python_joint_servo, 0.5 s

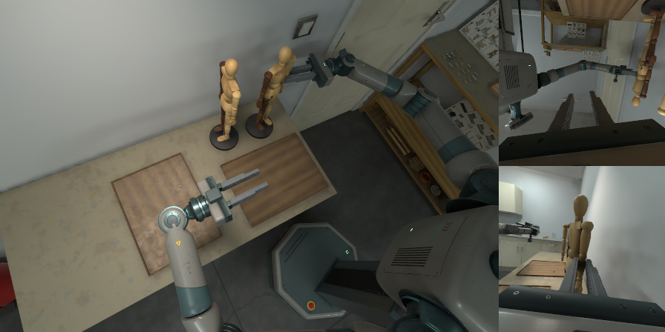R joints 57 50 -54 80 -27 40 -83, 774 -227 309, 47 88 1, 88 -47 -1, 19. L joints 63 48 -59 82 -19 82 110, 580 162 352, -34 -94 2, 91 -34 -22, 39. Torso joints 744. Base. Camera 530 405 1028, 14 -35 -93, -73 -66 14
right.servo_j([0.989, 0.880, -0.943, 1.396, -0.471, 0.701, -1.441])
right.gripper.move(0.019)
left.servo_j([1.106, 0.830, -1.031, 1.431, -0.332, 1.425, 1.922])
left.gripper.move(0.039)
torso.move(0.744)
base.move(0.000, 0.000, 0.000)

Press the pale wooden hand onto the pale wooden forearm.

right.servo_j([0.955, 0.929, -0.912, 1.413, -0.446, 0.736, -1.456])
right.gripper.move(0.033)
left.servo_j([1.106, 0.831, -1.031, 1.434, -0.332, 1.424, 1.923])
base.move(0.000, 0.000, 0.001)
